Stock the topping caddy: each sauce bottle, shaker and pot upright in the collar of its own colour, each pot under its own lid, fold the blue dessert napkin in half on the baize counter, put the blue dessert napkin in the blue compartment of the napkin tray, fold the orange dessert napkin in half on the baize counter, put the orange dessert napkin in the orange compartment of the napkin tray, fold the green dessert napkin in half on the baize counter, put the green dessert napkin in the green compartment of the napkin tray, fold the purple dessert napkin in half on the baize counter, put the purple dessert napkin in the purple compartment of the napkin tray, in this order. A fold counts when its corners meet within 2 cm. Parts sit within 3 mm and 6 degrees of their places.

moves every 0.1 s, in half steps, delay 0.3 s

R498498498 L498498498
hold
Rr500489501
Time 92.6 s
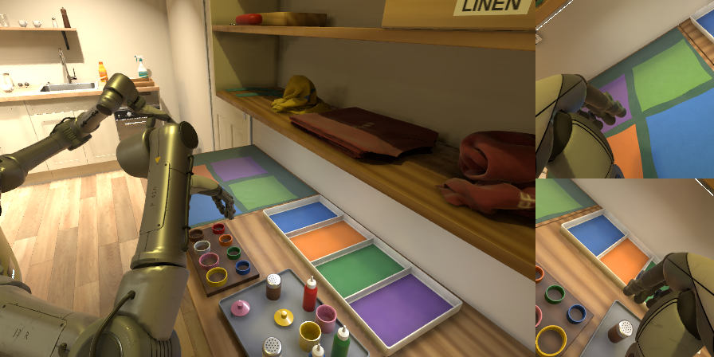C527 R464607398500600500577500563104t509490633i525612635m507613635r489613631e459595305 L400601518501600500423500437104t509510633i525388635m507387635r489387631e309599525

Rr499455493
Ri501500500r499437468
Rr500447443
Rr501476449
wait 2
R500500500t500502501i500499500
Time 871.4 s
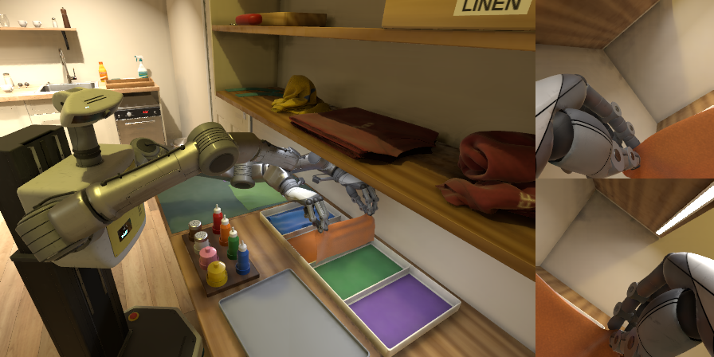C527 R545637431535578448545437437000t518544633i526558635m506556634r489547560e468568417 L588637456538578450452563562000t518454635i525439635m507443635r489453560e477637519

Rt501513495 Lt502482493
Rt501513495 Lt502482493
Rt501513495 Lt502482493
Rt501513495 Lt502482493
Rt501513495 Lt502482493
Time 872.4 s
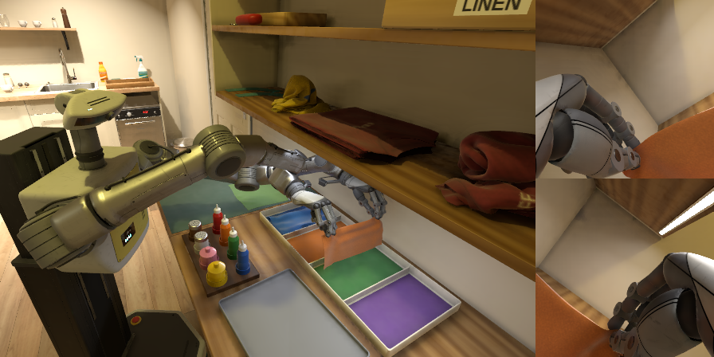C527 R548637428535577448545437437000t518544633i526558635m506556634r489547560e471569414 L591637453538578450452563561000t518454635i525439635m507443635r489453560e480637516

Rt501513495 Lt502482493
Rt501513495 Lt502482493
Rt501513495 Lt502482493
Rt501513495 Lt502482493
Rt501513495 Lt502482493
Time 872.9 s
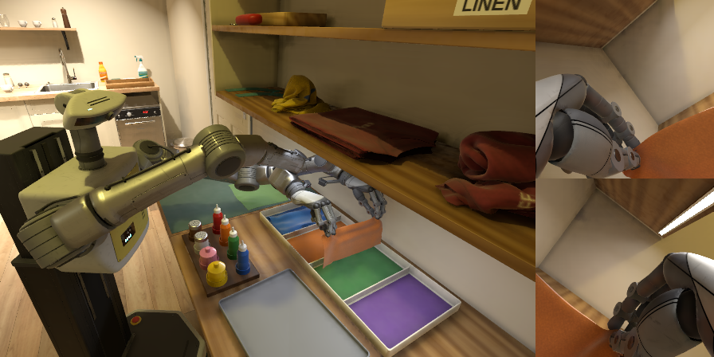C527 R548637428535577448545437437000t518544633i526558635m506556634r489547560e471569414 L591638453538578450452563561000t518454635i525439635m507443635r489453560e480637516

Rt501513495 Lt502482493
Rt501513495 Lt502482493
Rt501513495 Lt502482493
Rt501513495 Lt502482493
Rt501513495 Lt502482493
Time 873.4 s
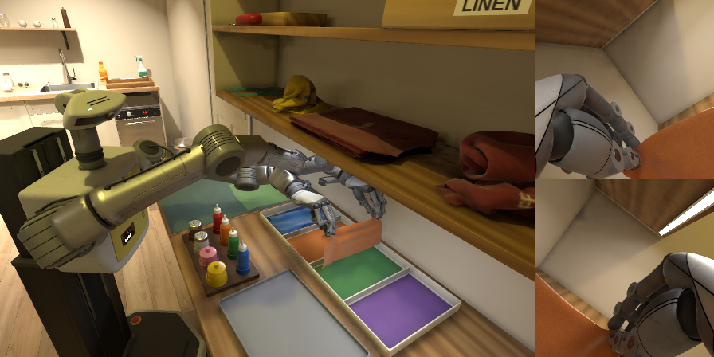C527 R548637428535577448545437437000t518544633i526558635m506556634r489547560e471569414 L591638453538578450452563561000t518454635i525439635m507443635r489453560e480637516

Rt501513495 Lt502482493
Rt501513495 Lt502482493
Rt501513495 Lt502482493
R496502498502500500500t501513495 L496500498502500502500t502482493
R496508496506500504500t501513495 L496508496506500504500t502482493
R494516496510500505500t501513495 L494516496508500505500t502482493
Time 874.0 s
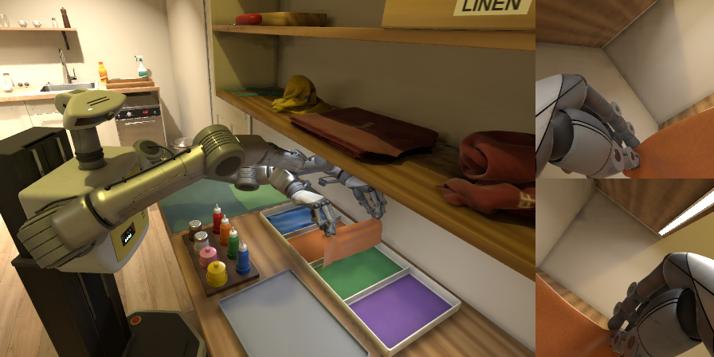C527 R548637428535577448545437437000t518544633i526558635m506556634r489547560e471569414 L591638453538578450452563561000t518454635i525439635m507443635r489453560e480637516

R492524499515500509500t501513495 L490522499513500509500t502482493
R488526505515502509500t501513495 L486522507515500509500t502482493
R485522515512502507500t501513495 L483516517512500507500t502482493
R480516527508500505500t501513495 L480512527508500505500t502482493
R476510534506500504500t501513495 L478508533506500506500t502482493
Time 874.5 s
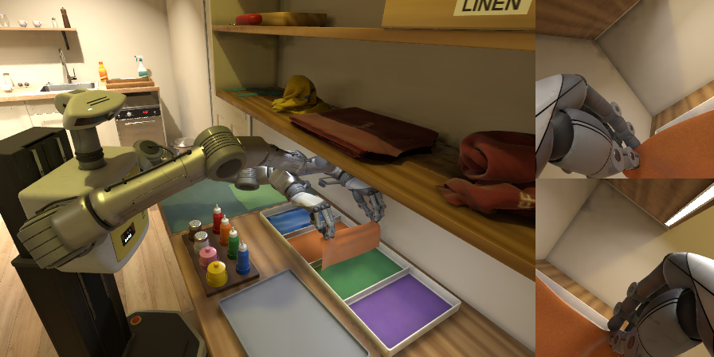C527 R547641429531583454547444432000t518544633i526558635m506556634r489547560e473569410 L590642453533583455449556566000t518454635i525439635m507443635r489453560e480636517

R476508536506500504500t501513495 L478508535506500506500t502482493
R478506533508500505500t501513495 L478510533508500505500t502482493
R478510531510500507500t501513495 L478514533510500507500t502482493
R478514531512500507500t501513495 L480514533511500509500t502482493
R480516533515500509500t501513495 L480516531513500509500t502482493
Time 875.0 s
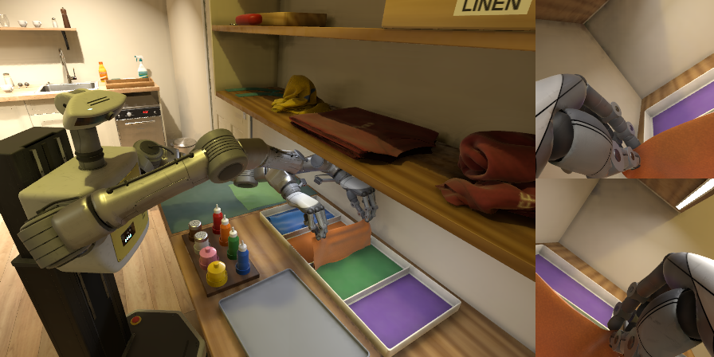C527 R542646437527587460549451428000t518544633i526558635m506557634r489547560e472571413 L585646462529588462446548569000t518454635i525439635m507443635r489453560e478637524

R480518531517500511500t501513495 L480516531515500511500t502482493
R482518527515500511500t501513495 L482516529515502511500t502482493
R483518521515500509500t501513495 L484516525513502511500t502482493
R487516519512498507500t501513495 L487512519511500509500t502482493
R491510513508498505500t501513495 L489508513508500505500t502482493
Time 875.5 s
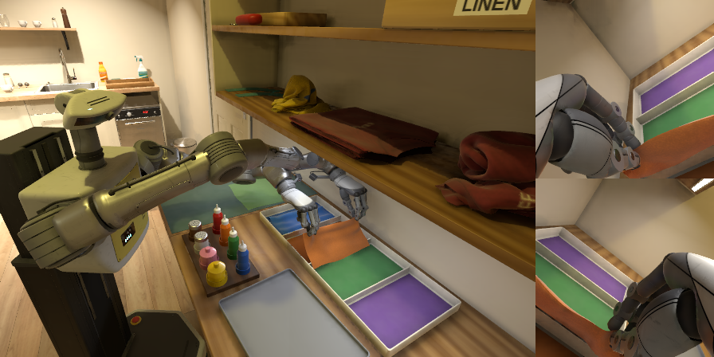C527 R536650446520594470553465423000t518544633i526558635m506557634r489547560e473574414 L580651471521594472443535574000t518454635i525439635m507443635r489453560e476636529

R492504506506500504500t501513495 L492504506506500504500t502482493
Rt501513495 Lt502482493
Rt501513495 Lt502482493
R498498498t501513495 Lt502482493
Rt501513495 Lt502482493
